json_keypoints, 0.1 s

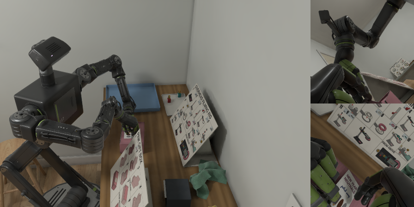R 363 164 113, -3 -2 -100, 87 49 -3, 11, tips 15 34 124, 24 60 125, 6 60 125, -10 40 66, -22 39 59. L 320 201 93, 44 -77 -47, -5 50 -87, 0, tips 16 -39 124, 24 -51 125, 6 -49 126, -10 -43 56, -22 -42 50. Base. Camera 904 -964 1142, -28 78 -56, 94 35 3
{"right": {"points": [366.0, 165.8, 232.7, 349.0, 156.1, 113.3, 376.1, 171.4, 112.3], "thumb": [15.1, 33.7, 124.1], "index": [24.0, 59.9, 125.3], "middle": [6.1, 59.9, 125.4], "ring": [-9.9, 40.2, 66.4], "little": [-21.6, 39.2, 59.1]}, "left": {"points": [267.0, 293.1, 149.3, 319.8, 206.3, 84.7, 320.7, 196.3, 102.0], "thumb": [15.6, -38.9, 123.6], "index": [23.9, -50.7, 124.6], "middle": [5.9, -49.3, 125.7], "ring": [-10.0, -43.2, 55.6], "little": [-21.8, -41.6, 50.5]}, "base": [0.0, 0.0, 0.000]}

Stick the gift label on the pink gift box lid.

{"right": {"points": [366.0, 165.9, 232.7, 349.1, 156.2, 113.3, 376.2, 171.5, 112.2], "thumb": [15.1, 33.5, 124.1], "index": [24.0, 60.0, 125.3], "middle": [6.7, 60.8, 125.4], "ring": [-9.9, 40.2, 66.5], "little": [-21.5, 39.2, 59.1]}, "left": {"points": [267.1, 293.2, 149.2, 319.8, 206.3, 84.6, 320.8, 196.3, 101.9], "thumb": [17.2, -48.2, 120.4], "index": [22.3, -46.9, 123.0], "middle": [5.4, -45.2, 123.5], "ring": [-10.4, -42.8, 55.7], "little": [-21.3, -41.6, 50.9]}, "base": [0.1, -0.1, 0.000]}
